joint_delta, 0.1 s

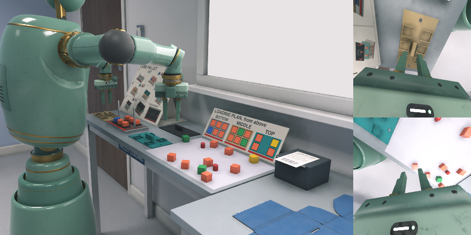R joints 67 98 -63 129 119 -98 12, 339 -426 152, 0 1 -100, 77 -64 -1, 31. L joints 82 65 -89 131 104 -100 5, 381 265 81, 1 0 -100, -100 3 -1, 26. Torso joints 254. Base. Camera -283 -1366 441, 55 80 -25, 83 -56 0

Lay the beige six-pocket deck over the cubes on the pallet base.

L467497493490454527488500 B500500500
